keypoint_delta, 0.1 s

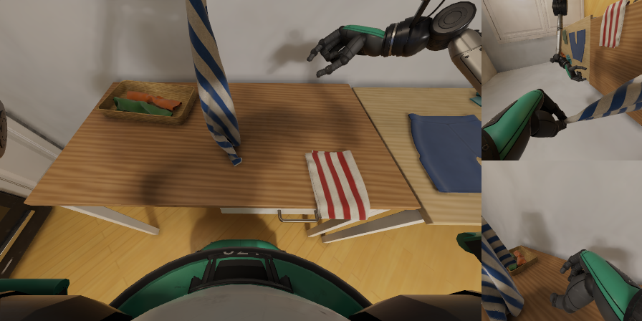R 204 225 447, -72 69 -6, -24 -18 95, 28, tips 15 17 124, 15 76 126, 6 44 74, -10 40 66, -22 39 60. L -78 14 396, 18 51 84, -98 0 21, 0, tips 11 -44 124, 18 -51 126, 6 -45 63, -10 -43 56, -22 -42 51. Base. Head 0 52. Camera 1306, 0 85 53, 100 0 0

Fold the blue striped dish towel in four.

R503506497495495498495494508t500500500i500500500m500500500r500500500l501500500 L509498504477501500477501505t506482493i502518492m500500500r500500500l500500500 B500500500 E500500
